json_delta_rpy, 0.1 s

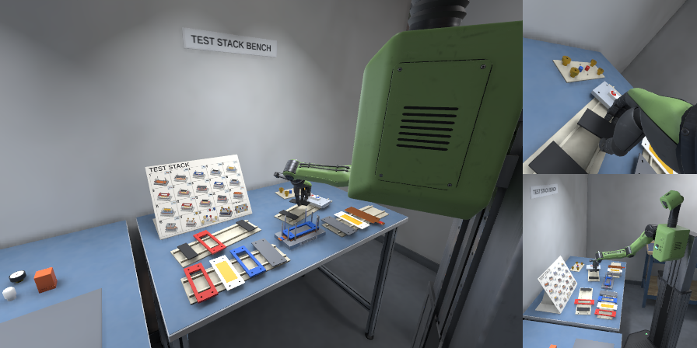R 387 -558 69, -6 -5 -100, -15 -99 6, 32, tips 15 23 124, 24 70 125, 6 71 125, -10 41 57. Base. Camera 92 448 559, 43 -84 -32, -89 -45 1

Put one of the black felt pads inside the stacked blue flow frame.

{"arm": {"position": {"x": -0.3, "y": 13.3, "z": 8.4}, "rotation": {"roll": -0.1, "pitch": 1.4, "yaw": 5.5}, "grip": 0.18}}
